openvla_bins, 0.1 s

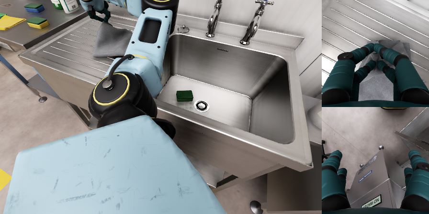R 427 299 107, 0 60 80, -34 -75 56, 112, tips 19 -66 131, 19 66 131, -19 66 131, -19 -66 131. L -261 -414 643, 1 -8 100, 100 -7 -2, 0, tips 19 3 132, 19 -7 133, -19 -6 132, -19 11 133. Camera 1298, 0 -59 -80

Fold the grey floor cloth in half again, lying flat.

128 128 128 128 128 128 255 128 128 128 128 128 128 128 128 128 128 128 128 126 126 135 131 130 125 0 128 128 128 128 128 128 128 128 128 128 128 128
